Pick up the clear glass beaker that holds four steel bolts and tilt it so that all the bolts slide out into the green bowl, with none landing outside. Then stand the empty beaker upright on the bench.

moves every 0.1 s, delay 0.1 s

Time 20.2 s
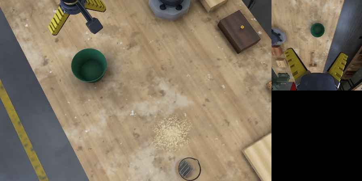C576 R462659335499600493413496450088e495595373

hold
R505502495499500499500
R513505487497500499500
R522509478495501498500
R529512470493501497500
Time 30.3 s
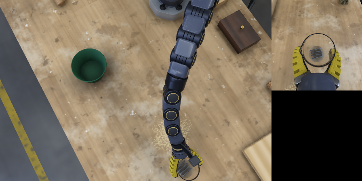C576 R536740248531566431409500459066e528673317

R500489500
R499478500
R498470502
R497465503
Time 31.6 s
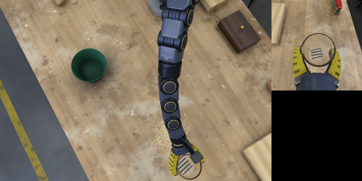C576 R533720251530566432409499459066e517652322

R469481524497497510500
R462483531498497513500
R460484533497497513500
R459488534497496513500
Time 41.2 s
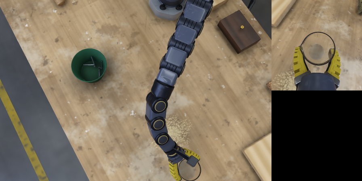C576 R536740248553566446428500430064e522678313

hold
R500500500500500500500
hold
hold
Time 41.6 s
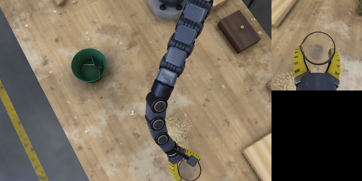C576 R537739248553566446429500430064e522678313

hold
hold
R499500500500500500523
hold
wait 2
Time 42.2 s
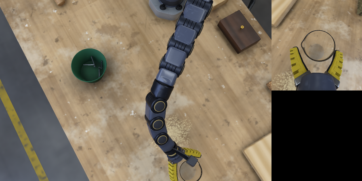C576 R536740248553566446429500430086e522678313

hold
R497495504
R492487509501501501500
R487474513
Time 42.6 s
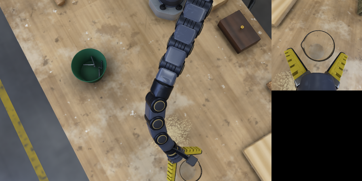C576 R536739249553566446428501430088e521677314

R485460515
R484454516500499500500
R486451514
R487456512
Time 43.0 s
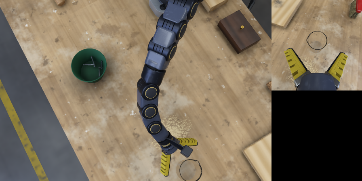C576 R530723255552566446428500431088e513660320

R490464510
R494477506
R497490502500500500500
hold
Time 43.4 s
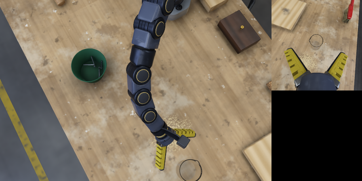C576 R526708259552566446428500431088e505646326

hold
hold
hold
hold
